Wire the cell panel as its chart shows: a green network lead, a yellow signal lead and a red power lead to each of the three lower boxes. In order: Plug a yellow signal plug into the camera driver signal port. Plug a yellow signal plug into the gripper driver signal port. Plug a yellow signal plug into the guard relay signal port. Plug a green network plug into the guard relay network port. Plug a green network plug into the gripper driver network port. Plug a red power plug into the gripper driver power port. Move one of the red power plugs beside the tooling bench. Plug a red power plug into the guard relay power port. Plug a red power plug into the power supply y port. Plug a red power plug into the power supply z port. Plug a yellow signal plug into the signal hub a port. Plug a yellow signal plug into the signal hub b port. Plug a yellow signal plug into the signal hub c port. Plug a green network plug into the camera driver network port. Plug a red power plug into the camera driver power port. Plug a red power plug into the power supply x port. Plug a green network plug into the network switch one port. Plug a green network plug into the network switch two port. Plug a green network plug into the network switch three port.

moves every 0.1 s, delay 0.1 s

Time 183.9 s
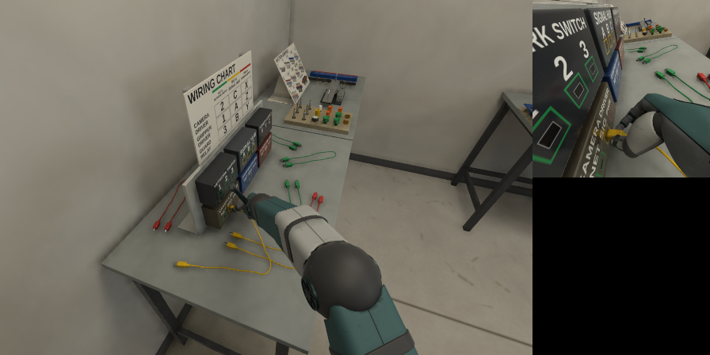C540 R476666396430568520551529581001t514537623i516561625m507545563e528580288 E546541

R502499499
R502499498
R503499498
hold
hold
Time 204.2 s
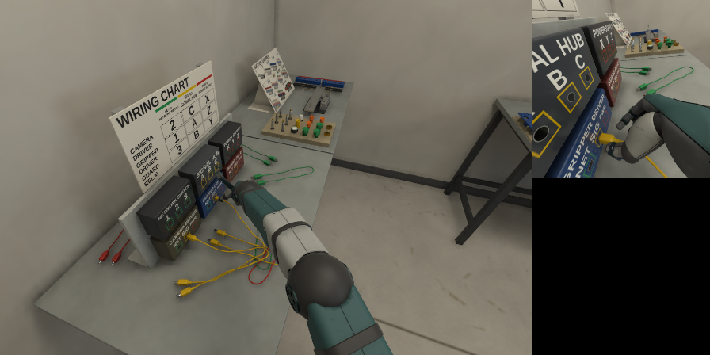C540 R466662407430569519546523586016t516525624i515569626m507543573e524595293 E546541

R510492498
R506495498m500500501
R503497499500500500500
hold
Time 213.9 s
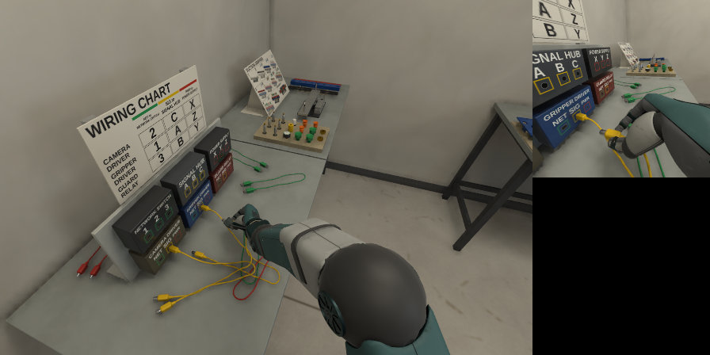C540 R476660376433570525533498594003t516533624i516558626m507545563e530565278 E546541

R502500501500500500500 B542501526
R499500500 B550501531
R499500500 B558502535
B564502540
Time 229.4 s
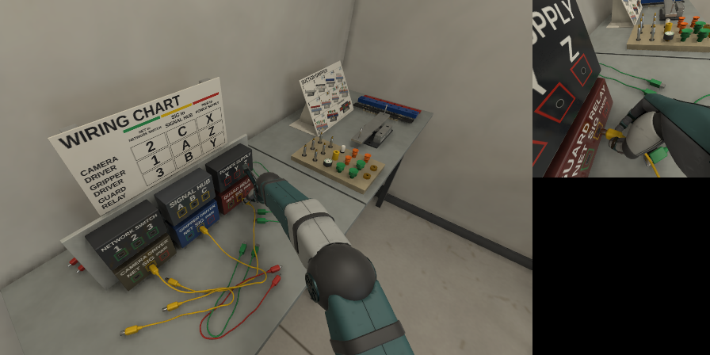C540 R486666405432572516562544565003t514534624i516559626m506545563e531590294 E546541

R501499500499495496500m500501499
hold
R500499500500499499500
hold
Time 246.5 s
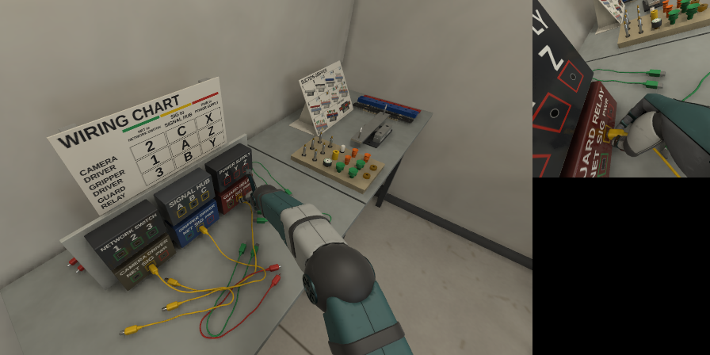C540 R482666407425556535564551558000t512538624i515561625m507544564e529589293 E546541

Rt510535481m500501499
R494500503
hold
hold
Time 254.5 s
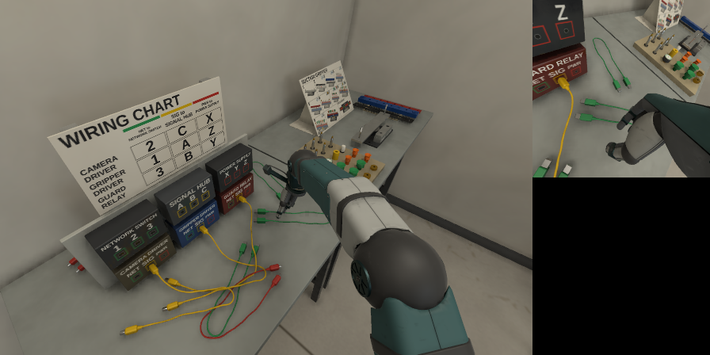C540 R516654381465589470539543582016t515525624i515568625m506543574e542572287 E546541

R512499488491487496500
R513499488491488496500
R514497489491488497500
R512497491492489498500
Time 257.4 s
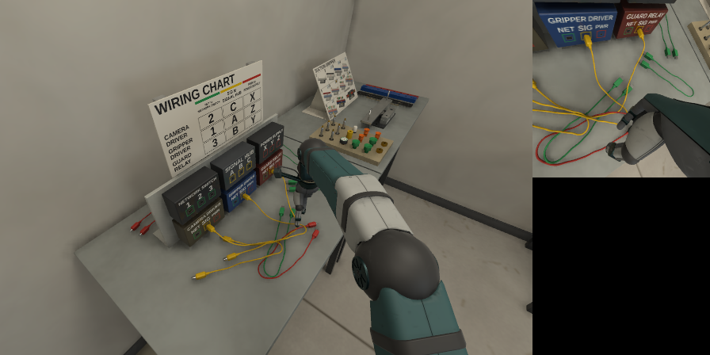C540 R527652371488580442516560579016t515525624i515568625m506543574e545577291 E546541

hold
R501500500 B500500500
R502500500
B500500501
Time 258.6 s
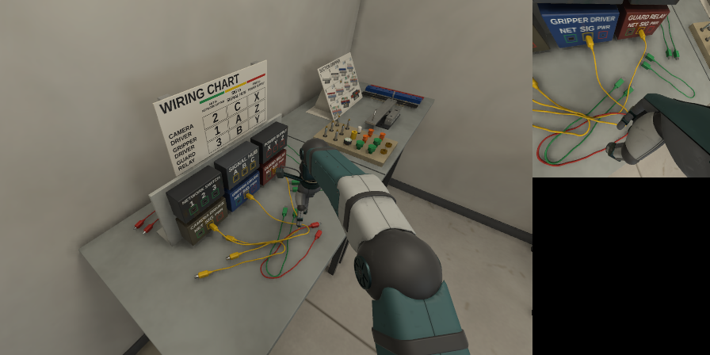C540 R529652371487580442517560579016t515525624i515568625m506543574e546577291 E546541

R505500499500501500500 B501500508
R506499499500501500500 B501500509
R507500500500502500500 B501500510
R508500500 B501500510
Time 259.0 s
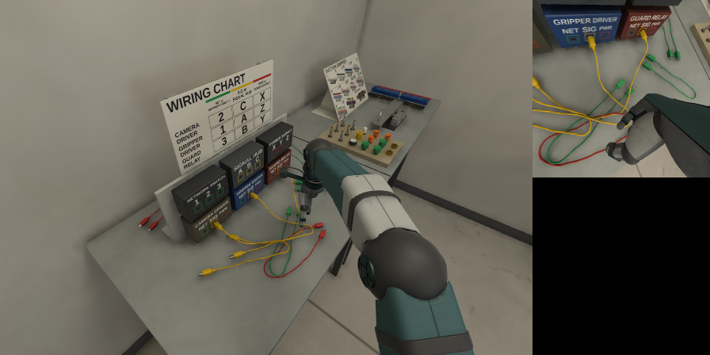C540 R531652371486580442518560578016t515525624i515568625m506543574e547576291 E546541

R509499500500502500500 B501500510
R511499499500502500500 B501500511
R511500499500502500500 B502500512
R511500499500502500500 B502500513
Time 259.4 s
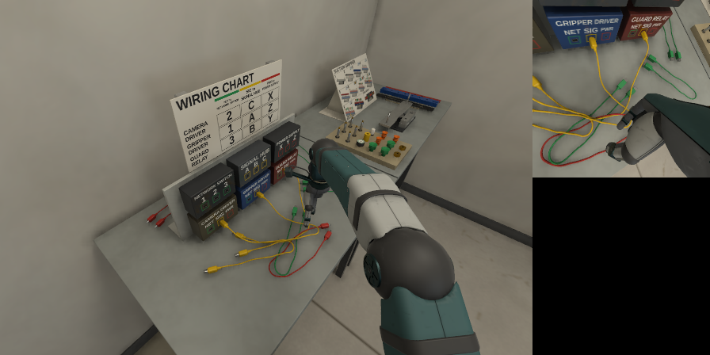C540 R535652371485580442520560578016t515525624i515568625m506543574e549575290 E546541

R511500499500502500500 B502500513
R512500498500502500500 B502500514
R513500498500503500500 B502500514
R514500499500503500500 B502500515
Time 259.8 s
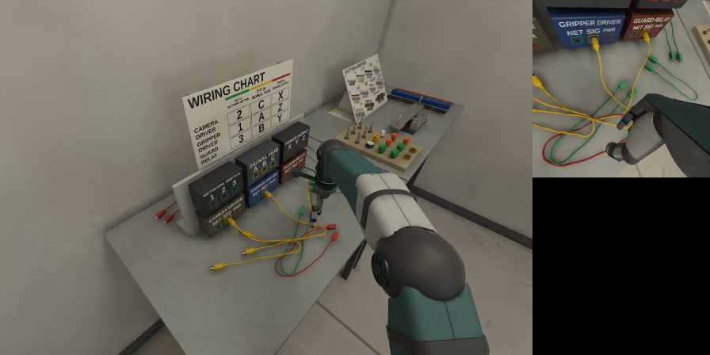C540 R539652370483580443523560577016t515525624i515568625m506543574e551574290 E546541

R514499499500503500500 B502500515
R515499498 B502500516
R516500498500503500500 B502500517
R515500498500503500500 B502500518
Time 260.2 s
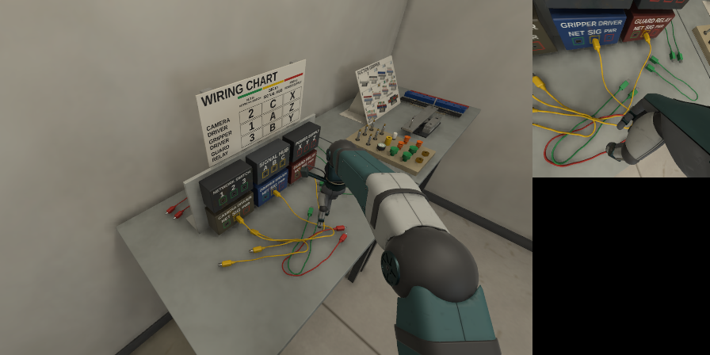C540 R545652370481580444526560576016t515525624i515568625m506543574e554573289 E546541

R516500497500503500500 B503500518
R518500497500503500500 B503500518
R518500497500503500500 B503500519
R518500497500504500500 B502500520
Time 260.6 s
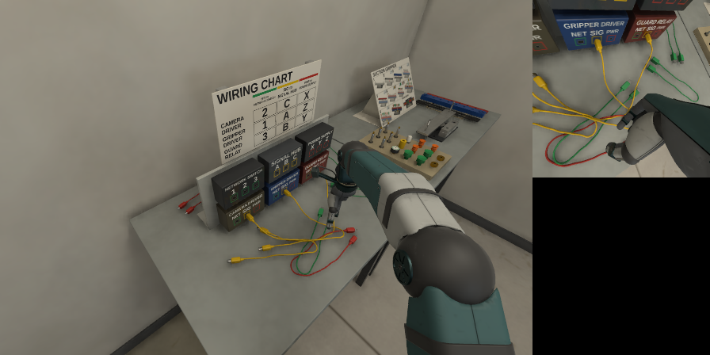C540 R552652369478580445529560575016t515525624i515568625m506543574e557572288 E546541

R518499496500504500500 B502500520
R519499496500504500500 B503500520
R520500495500504500500 B503500520
R520501495500504500500 B503500521
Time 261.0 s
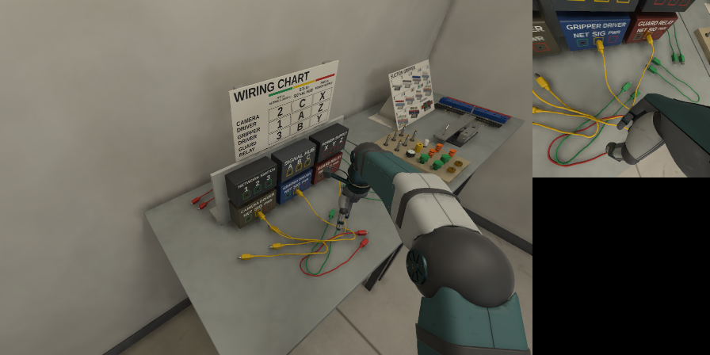C540 R560651368475580446533560573016t515525624i515568625m506543574e560570287 E546541

R520500495500503500500 B503500522
R520499495500503500500 B503500523
R521500494500504500500 B503500523
R521500493500505500500 B503500523
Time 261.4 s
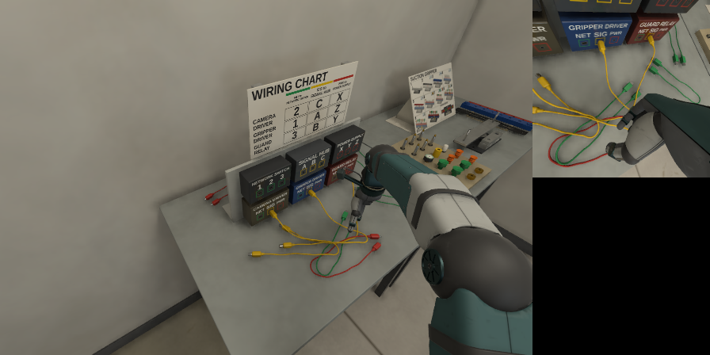C540 R568652366472580447537560571016t515525624i515568625m506543574e564569286 E546541

R522500493500504500500 B503500523
R523500493500504500500 B503500523
R522500492500504500500 B503500524
R522499491500505500500 B504500524
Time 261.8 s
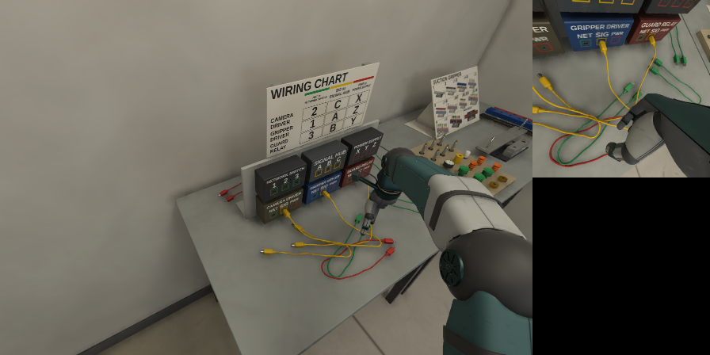C540 R577652363469580449542560569016t515525624i515568625m506543574e568567284 E546541

R522500491500505500500 B504500525
R523500491500505500500 B503500525
R523500490500504500500 B503500525
R522499489500504500500 B503500525
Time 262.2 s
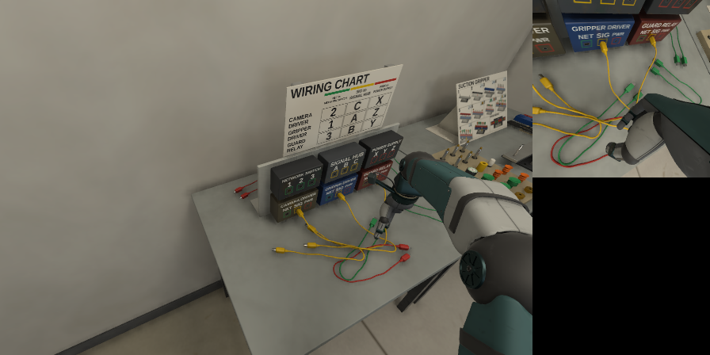C540 R586652359465580452546560566016t515525624i515568625m506543574e572566281 E546541

R523500489500505500500 B504500525
R523500489500505500500 B504500526
R523500488500505500500 B504500526
R523500488500505500500 B503500526
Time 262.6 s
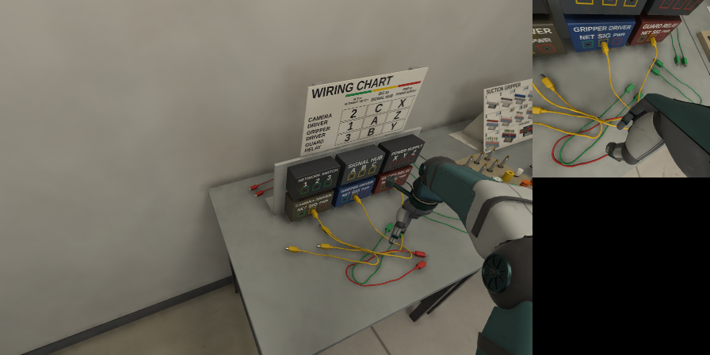C540 R596652355462580454551559562016t515525624i515568625m506543574e576564279 E546541

R523500487500505500500 B503500526
R523500487500505500500 B503500527
R522499487500504500500 B504500527
R522499486500505500500 B504500527
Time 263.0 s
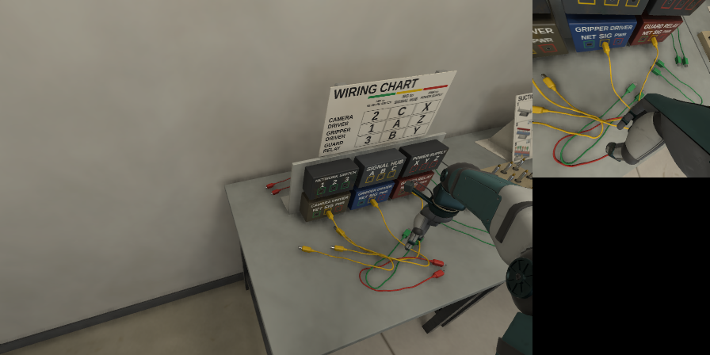C540 R605652350459580457555559558016t515525624i515568625m506543574e580563276 E546541

R523500485500505500500 B504500526
R523501484500505500500 B503500526
R522500484500505500500 B504500527
R521500484500505500500 B504500527
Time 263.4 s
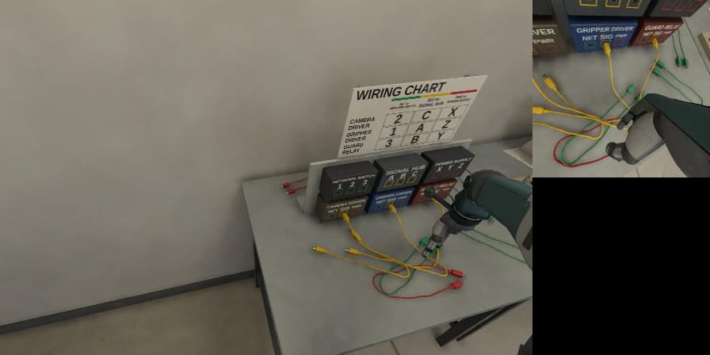C540 R614652344456581460559559554016t515525624i515568625m506543574e584561273 E546541

R521500484500505500500 B504500527
R521500483500505500500 B503500526
R521499482500505500500 B503500526
R521500482500505500500 B504500526
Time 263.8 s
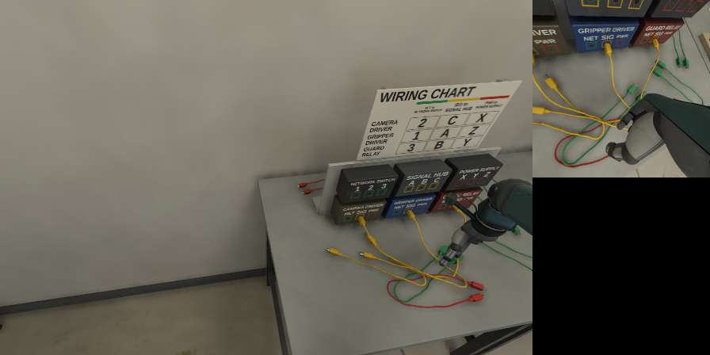C540 R623652337453581464563559550016t515525624i515568625m506543574e587560269 E546541

R520500482500505500500 B504500527
R519500482500505500500 B504500527
R519499482500505500500 B503500526
R519500481500505500500 B503500526
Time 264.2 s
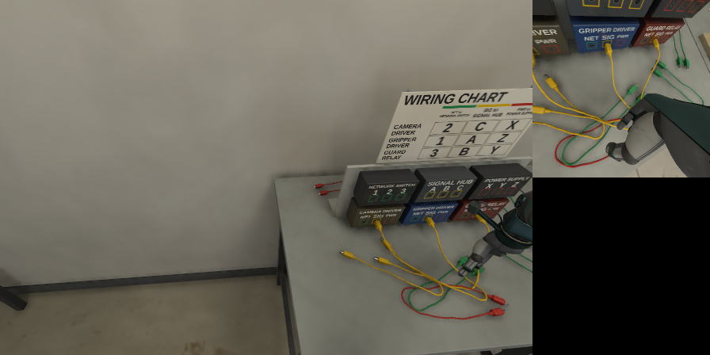C540 R631652330451581467567559545016t515525624i515568625m506543574e591559265 E546541

R519500481500505500500 B503500526
R518500480500505500500 B504500526
R517500481500505500500 B504500525
R518500480500505500500 B504500525
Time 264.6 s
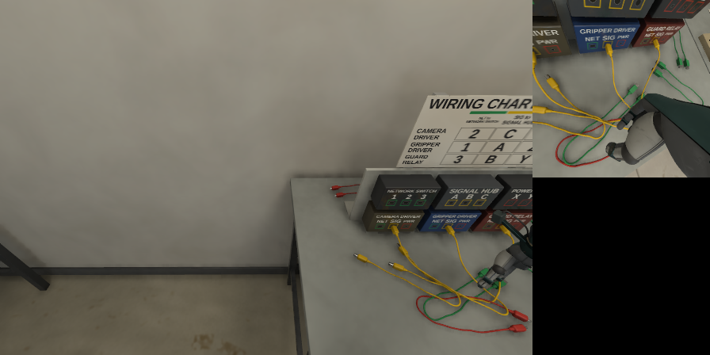C540 R639652322448581471570559540016t515525624i515568625m506543574e594558261 E546541

R517500480500505500500 B503500525
R516500480500504500500 B503500525
R515500480500504500500 B503500524
R515500480500505500500 B504500524
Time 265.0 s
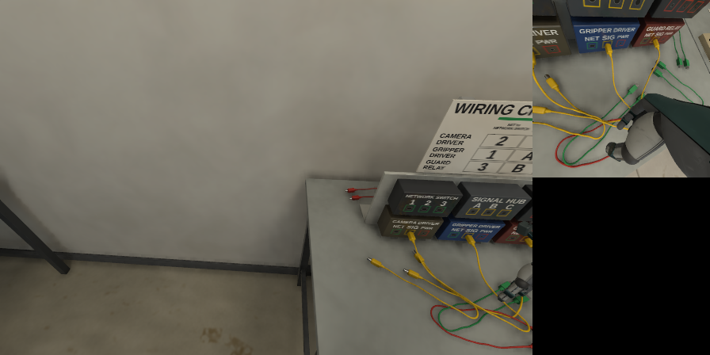C540 R646652314446581475573559535016t515525624i515568625m506543574e596557257 E546541

R515500480500505501500 B504500524
R514500480500504500500 B503500524
R513500480500504500500 B503500523
R513499479500505500500 B503500522
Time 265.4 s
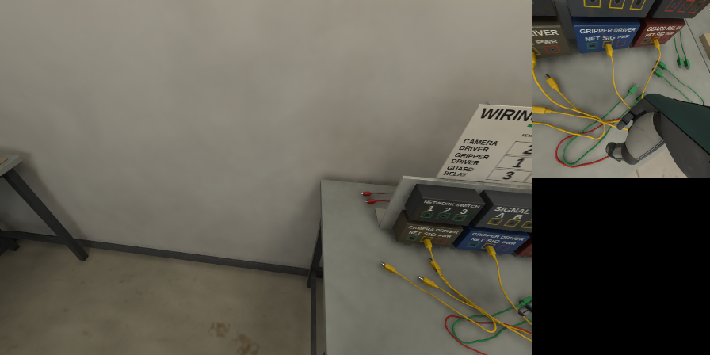C540 R652652306445580478575559530016t515525624i515568625m506543574e598556254 E546541

R513500480500505500500 B503500522
R512500481500504500500 B503500522
R511499481500504500500 B503500522
R511500481500504500500 B503500521
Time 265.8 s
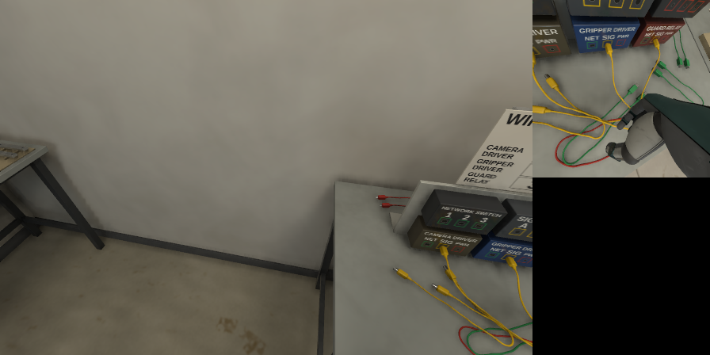C540 R658652297443581482577559525016t515525624i515568625m506543574e600555250 E546541

R511500480500504500500 B503500520
R510500481500504500500 B503500520
R509500482500504500500 B502500520
R508500482500504500500 B502500519
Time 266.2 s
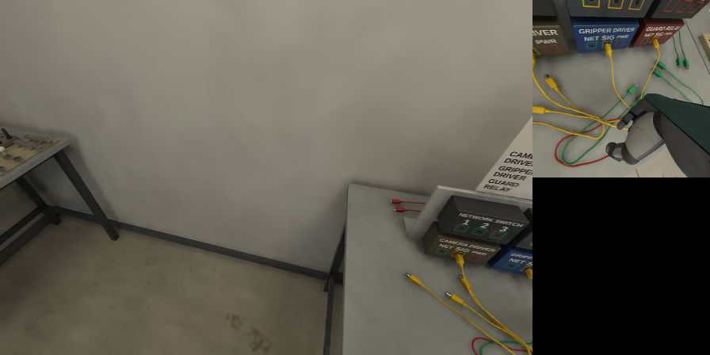C540 R662652290443581486578559520016t515525624i515568625m506543574e602555246 E546541

R508500481500504500500 B503500518
R508500482500503500500 B503500518
R508500483500503501500 B502500518
R507499483500503500500 B502500517
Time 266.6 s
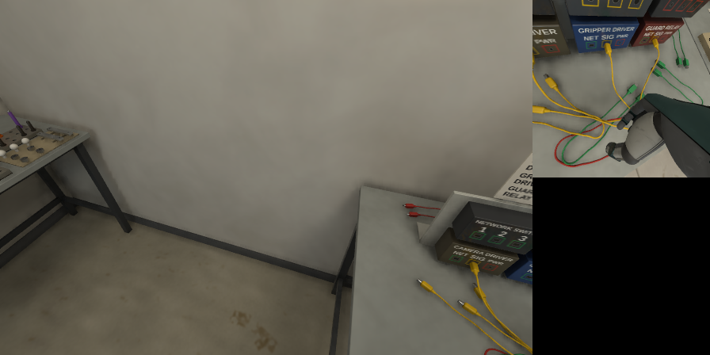C540 R666652282442581489579559515016t515525624i515568625m506543574e603554243 E546541

R507500483500504500500 B502500516
R507500484500503500500 B502500516
R506500485500503500500 B502500516
R505499485500503500500 B502500515
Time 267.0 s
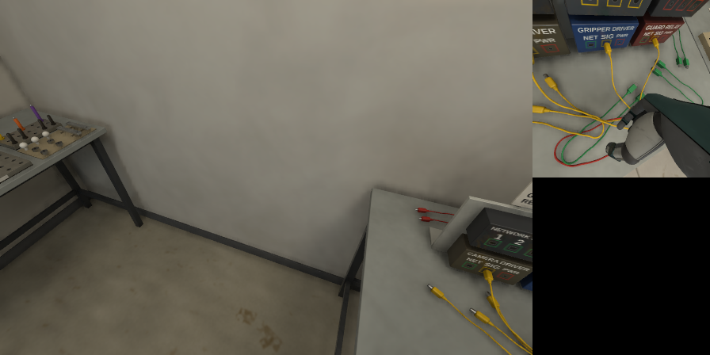C540 R669652275441580492580559511016t515525624i515568625m506543574e604554240 E546541

R505500485500503500500 B502500514
R505501486500503500500 B502500513
R505500486500503500500 B502500512
R505500487500503500500 B502500512
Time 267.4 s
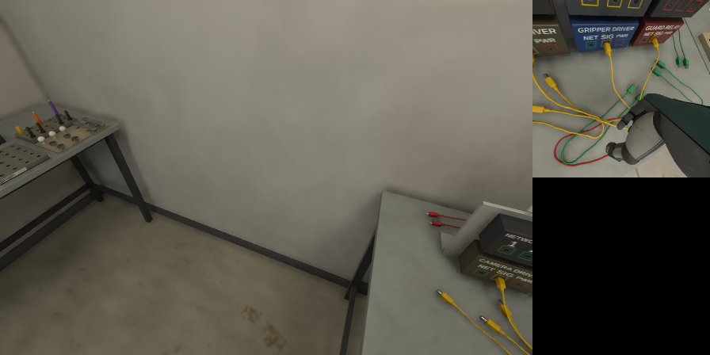C540 R671652269441581494580559508016t515525624i515568625m506543574e604554237 E546541

R504500488500502500500 B502500512
R503500489500502500500 B501500511
R503500489500502500500 B501500510
R503500488500502500500 B501500509
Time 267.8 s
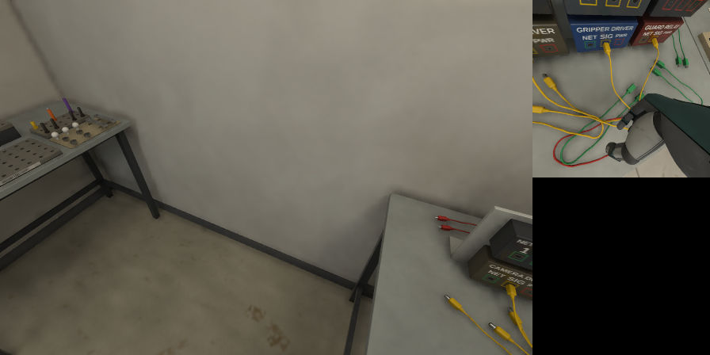C540 R672652264441580497580559505016t515525624i515568625m506543574e605553235 E546541

R503500489500502500500 B501500509
R503500491500502500500 B501500508
R502500492 B501500507
R503500492500502500500 B501500506
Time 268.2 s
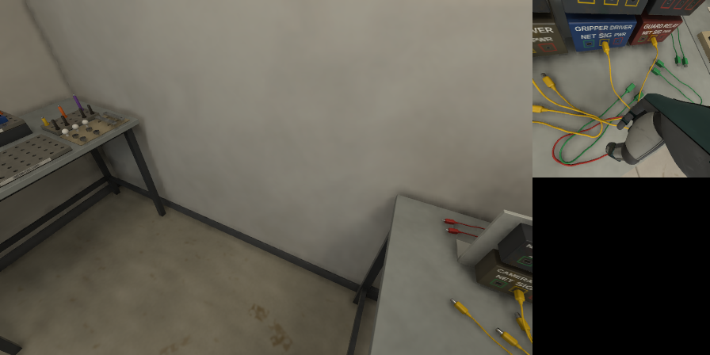C540 R674652260441580498580559503016t515525624i515568625m506543574e605553233 E546541

R502500493 B501500506
R502500494500501500500 B501500505
R501500495500501500500 B501500505
R501500495 B501500504
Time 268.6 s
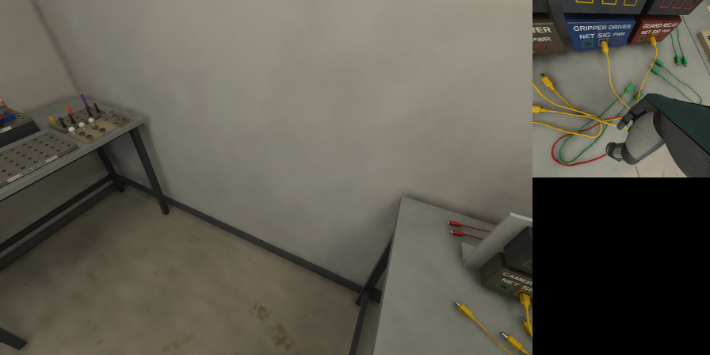C540 R675652257441580500580559501016t515525624i515568625m506543574e606553232 E546541

R501500495500501500500 B500500503
R501500496 B500500502
R501500496
R501500497
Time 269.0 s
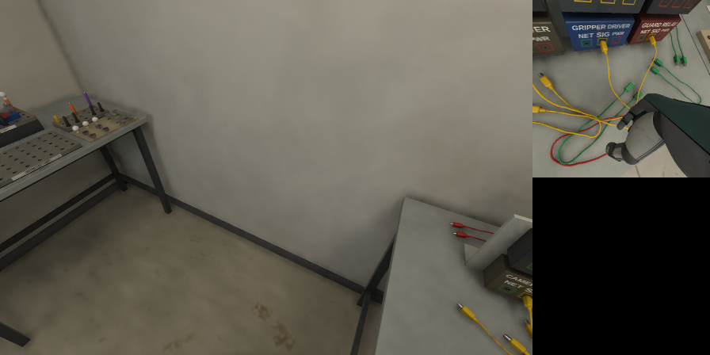C540 R675652255441580500580559500016t515525624i515568625m506543574e606553231 E546541

R501500498500501500500
R501499498
hold
R500500500
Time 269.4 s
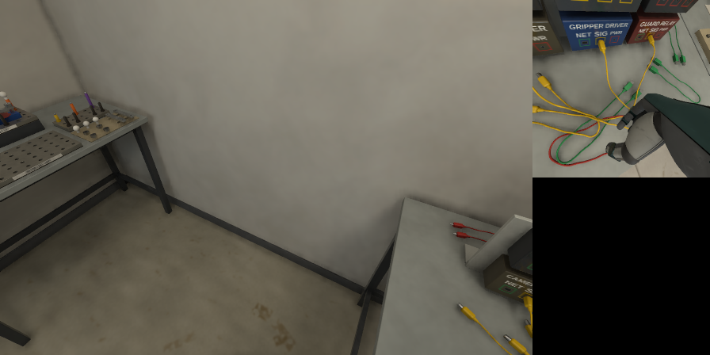C540 R675652254441580501580559499016t515525624i515568625m506543574e606553231 E546541

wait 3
E494500
E474500
E444500
E411500
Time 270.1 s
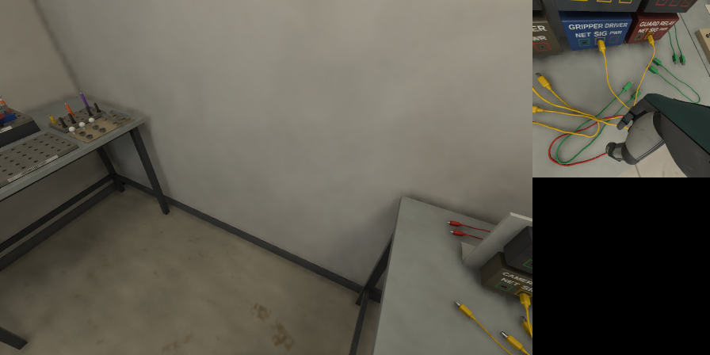C540 R675652259441580499580559501016t515525624i515568625m506543574e606553234 E544541

E381500
E359500
E346500
E345500
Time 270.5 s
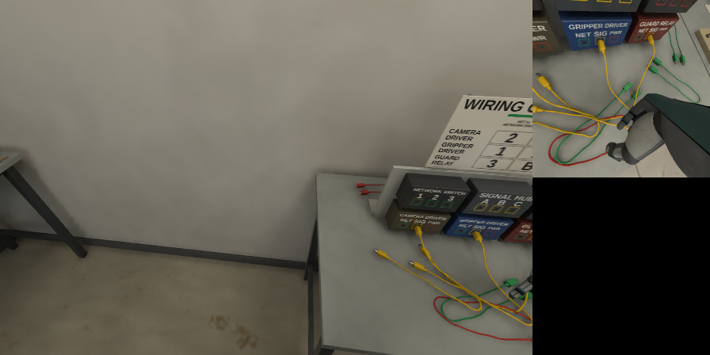C540 R646652328446580474572559535016t515525624i515568625m506543574e594553276 E519541

E354500
E375500
E404500
E440500
